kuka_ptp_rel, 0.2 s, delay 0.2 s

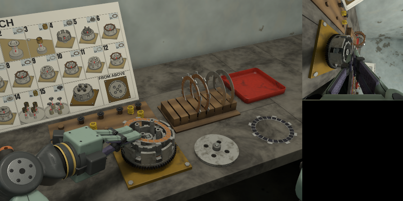R joints -90 52 62 113 55 85 -39, 623 83 102, 25 -93 -28, 7 -27 96, 1. Torso joints 565. Base. Camera 167 286 538, 71 -41 -57, -51 -86 -3

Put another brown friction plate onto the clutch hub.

PTP_REL {A1 -0.24, A2 -0.44, A3 0.41, A4 -0.12, A5 0.34, A6 0.19, A7 0.47}
GRIP(0.2)
